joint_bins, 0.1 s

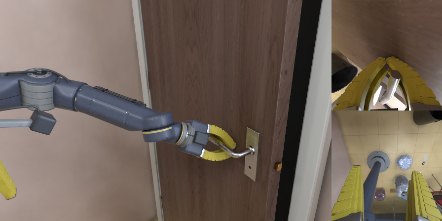R joints 93 34 -76 127 -122 125 -134, 429 -124 1134, 0 0 -100, 8 -100 0, 110. L joints 82 14 -105 53 -159 34 4, 949 96 984, 87 -15 -48, 50 37 78, 0. Camera 571 -426 1386, 31 87 -39, 93 -36 -8

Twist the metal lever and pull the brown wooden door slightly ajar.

128 128 128 128 128 128 128 255 133 129 122 136 127 137 121 0
